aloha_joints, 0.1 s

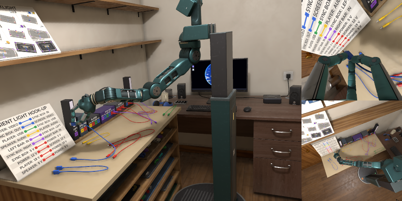R joints -62 56 47 -61 -49 -118, 537 567 1020, 58 22 -78, -74 -25 -62, 8, tips 0 -21 153, 7 4 147, -7 4 147. Torso joints 655. Base. Camera -419 1508 1426, 45 -86 -25, -89 -45 -9
[-1.076, 0.985, 0.818, -1.072, -0.851, -2.065, 0.05, 0.000, -0.021, 0.153, 0.007, 0.004, 0.147, -0.007, 0.004, 0.147, 0.655, 0.000, 0.000, 0.000]

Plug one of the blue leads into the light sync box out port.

[-1.071, 0.832, 1.146, -1.062, -0.852, -2.080, 0.06, 0.000, -0.019, 0.153, -0.007, -0.004, 0.136, 0.007, -0.004, 0.136, 0.655, 0.000, 0.000, 0.000]
